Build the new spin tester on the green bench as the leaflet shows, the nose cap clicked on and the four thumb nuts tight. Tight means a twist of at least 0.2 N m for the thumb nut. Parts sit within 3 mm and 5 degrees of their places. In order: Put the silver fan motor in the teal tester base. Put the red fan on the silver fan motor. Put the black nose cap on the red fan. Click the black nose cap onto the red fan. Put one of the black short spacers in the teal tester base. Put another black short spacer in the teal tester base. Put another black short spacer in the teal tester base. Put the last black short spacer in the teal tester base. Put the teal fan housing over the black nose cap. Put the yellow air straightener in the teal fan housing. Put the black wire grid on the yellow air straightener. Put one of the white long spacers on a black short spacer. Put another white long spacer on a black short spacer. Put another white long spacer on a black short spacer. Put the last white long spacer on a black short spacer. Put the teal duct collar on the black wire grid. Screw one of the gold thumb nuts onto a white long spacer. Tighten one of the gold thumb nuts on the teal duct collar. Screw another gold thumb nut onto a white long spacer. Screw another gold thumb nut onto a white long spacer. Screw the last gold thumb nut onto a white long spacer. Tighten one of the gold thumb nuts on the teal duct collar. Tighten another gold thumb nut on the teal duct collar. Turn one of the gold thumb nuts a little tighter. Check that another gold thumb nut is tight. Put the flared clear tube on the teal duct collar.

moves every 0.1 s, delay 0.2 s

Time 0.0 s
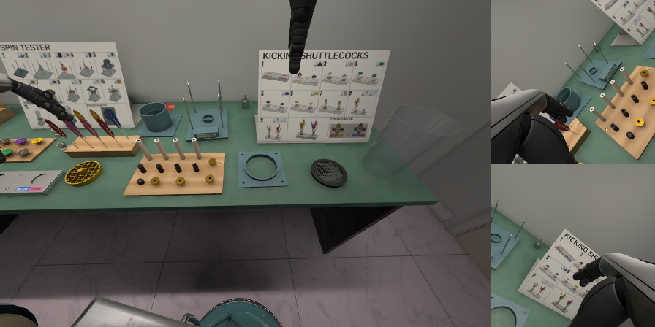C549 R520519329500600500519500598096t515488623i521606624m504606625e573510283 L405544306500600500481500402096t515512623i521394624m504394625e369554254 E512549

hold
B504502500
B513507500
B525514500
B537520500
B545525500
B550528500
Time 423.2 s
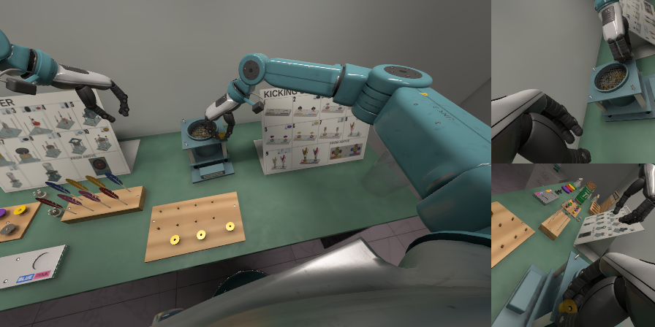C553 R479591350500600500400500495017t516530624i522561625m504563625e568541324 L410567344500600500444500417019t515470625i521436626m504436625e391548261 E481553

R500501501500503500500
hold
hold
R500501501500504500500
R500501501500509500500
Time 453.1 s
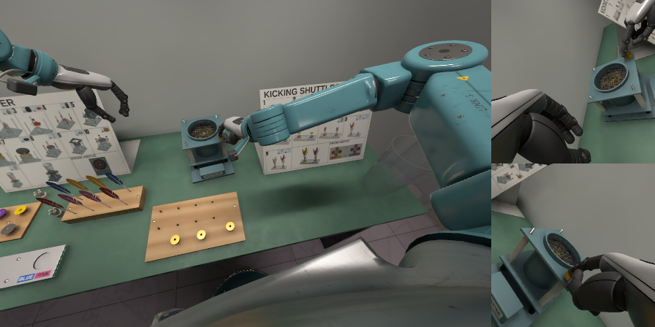C553 R490593341489598516447481583000t533578594i531612621m506540564e579532322 L410567344500600500444500417019t515470625i521436626m504436625e392548262 E481553

R501501502i497498501
R501497502i497496502
R501493502497501498500i497495502
R500490502494501496500i498494502
R499488501493497495500i500497501
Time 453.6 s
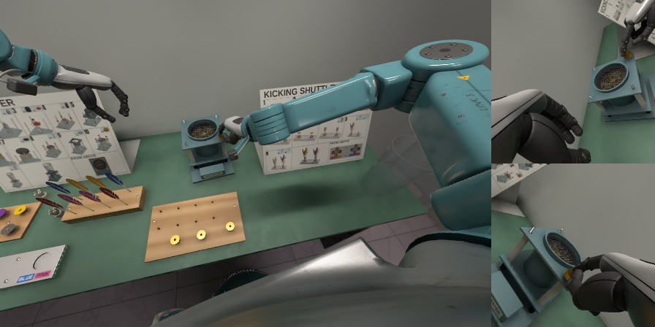C553 R490593341490598516447482583000t533578594i528613621m506540564e579531322 L410567344500600500444500417019t515470625i521436626m504436625e392548261 E481553

R499486501492491494500i502501500
R499488501494490496500i502502499e502485498
R499494501497494498500
hold
R500500500
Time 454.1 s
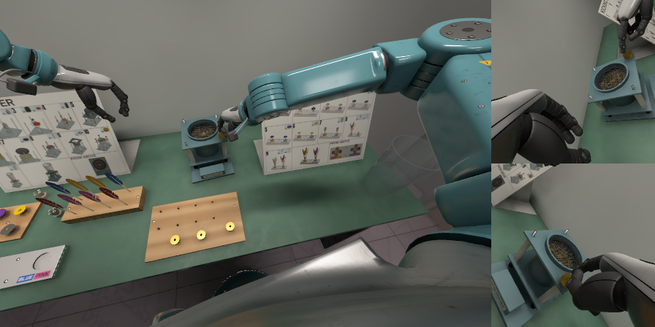C553 R490587342498600504439495579000t533578594i528609622m506540564e578524322 L410567344500600500444500417019t515470625i521436626m504436625e391548261 E481553

hold
hold
Rt500493509i499500501m500499504
Rt497472525i497499502m500501524
Rt491444531i494497502m499526552
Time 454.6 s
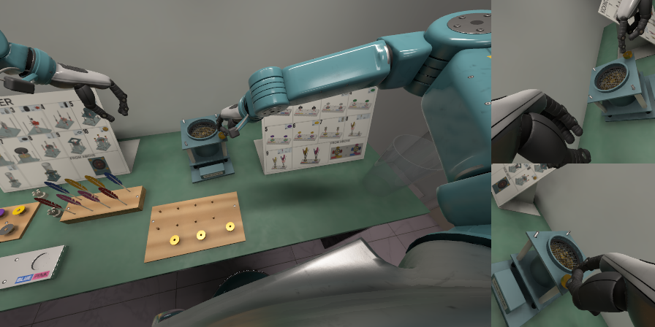C553 R490586341498600503438496578000t533578594i528610621m506540564e578523321 L410567344500600500444500417019t515470625i521436626m504436625e391548261 E481553

Rt486423519i494496502m498559553
Rt486441506i496497501m499557533
Rt490463497m500536508
Rt495484496m500518499
Rt498493498m500510499
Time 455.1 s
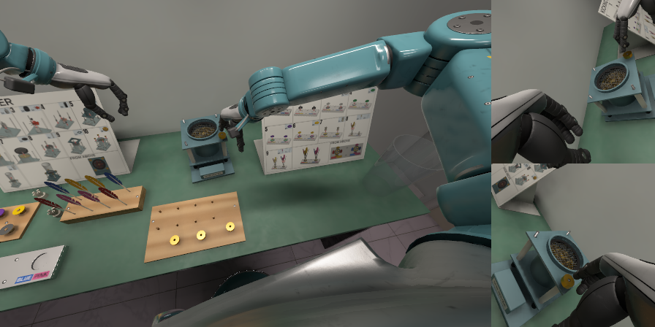C553 R490586341498600503438496578087t518498626i521606624m504594626e579523321 L410567344500600500444500417019t515470625i521436626m504436625e391548261 E481553

hold
hold
R499500501500496500500t500502501i500493501m500497500
R498500502500492500500t500508501i500487501m500491500
R498500503500487500500t500512501i500485501m500488500
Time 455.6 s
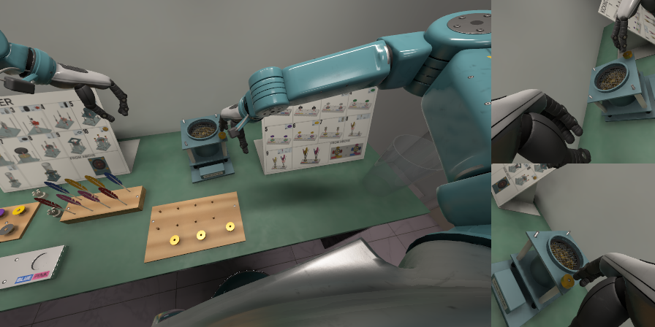C553 R490586341498600503437496578096t515488623i521606624m504606625e579523321 L410567344500600500444500417019t515470625i521436626m504436625e392548261 E481553

R497500503500483500500t500513501i500487500m500488500
R496500503500481499500i500488500m500488500
R495500504500481499500i500488500m500488500e500496499
R495500505500481500500t500503498i500488500m500488500
R495499504500481500500t500508499i500489500m500488500
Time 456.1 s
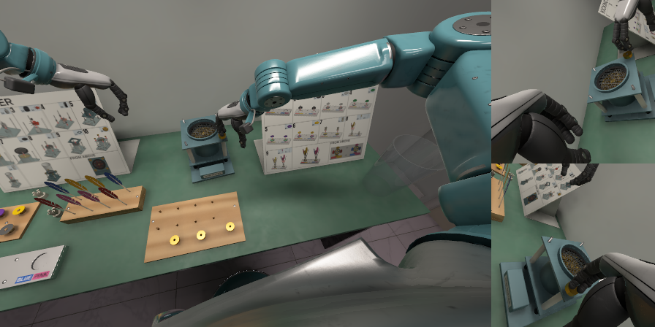C553 R489586343499600503418497558067t516504626i521583625m504588625e580524321 L410567344500600500444500417019t515470625i521436626m504436625e391548261 E481553

R495501504500481500500t500510500i500495500m500488500
R494500506500481500500t500512500i500497500m500495500
R494499506500481499500t500511500m500496500
R495499505500481499500t499500500m500499500
R494500505500481500500t500502499i500496499m500496499
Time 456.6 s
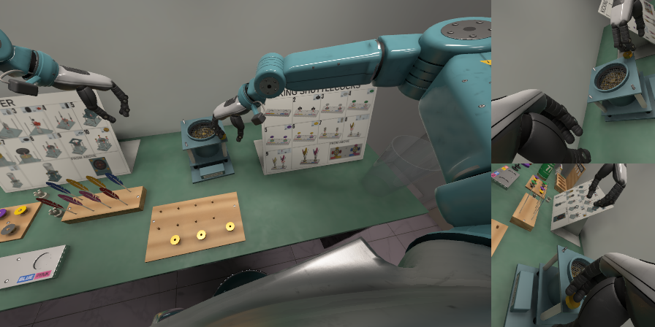C553 R486587346498600502404498527041t516516625i521571625m504572625e579525322 L410568344500600500444500417019t515470625i521436626m504436625e392549261 E481553

R494500506500481500500t500502500i500499500m500499500
R494500506500481500500t500505500
R495500505500481500500t500505500e483508504
R495500504500481499500i500498500m500499500
R495500504501481499500i500501500m500501500
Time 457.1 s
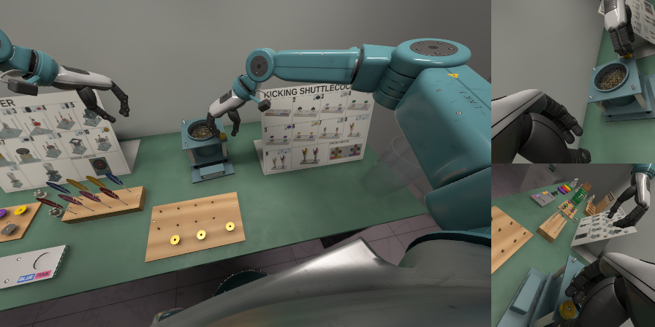C553 R482587349498600501400498492034t515521624i521570625m504570625e573531324 L410568344500600500444500417019t515470625i521436626m504436625e392548261 E481553

R496501504501481499500i500501500m500501500
R497501504500481500500
R497500503500481500500
R497501502500481499500
R498504501500481499500m500499500
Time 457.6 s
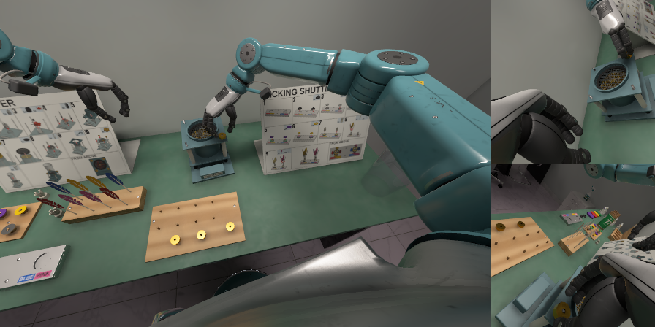C553 R480587351499600500409499459032t515523624i521570625m504571625e562535325 L410568344500600500444500417019t515470625i521436626m504436625e392549261 E481553

R499508500500481499500
R500509500500481500500
R500508500501482500500
R500507500501485499500
R500505500500489499500
